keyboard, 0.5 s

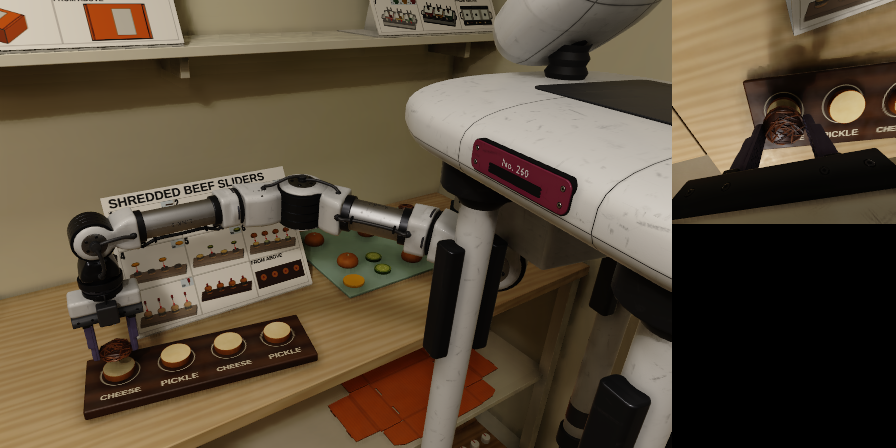R -386 594 706, 0 100 -1, 88 1 47, 53. Base. Camera 673, 1 43 90, 100 -2 0

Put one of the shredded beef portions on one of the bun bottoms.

> f22 x3
